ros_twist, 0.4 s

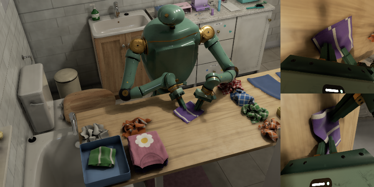R 439 -43 22, 70 25 -67, 63 23 74, 11. L 471 30 21, 8 -48 -87, -19 -87 46, 3. Base. Camera 1736 -584 1243, -77 16 -62, 26 96 -7

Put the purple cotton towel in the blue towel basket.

right_twist: {linear: {x: -0.006, y: -0.002, z: -0.004}, angular: {x: 0.00, y: 0.00, z: 0.00}}
right_gripper: {position: 0.004}
left_twist: {linear: {x: 0.000, y: 0.000, z: 0.000}, angular: {x: 0.00, y: 0.00, z: 0.00}}
left_gripper: {position: 0.007}
cmd_vel: {linear: {x: 0.000, y: 0.000}, angular: {z: 0.000}}
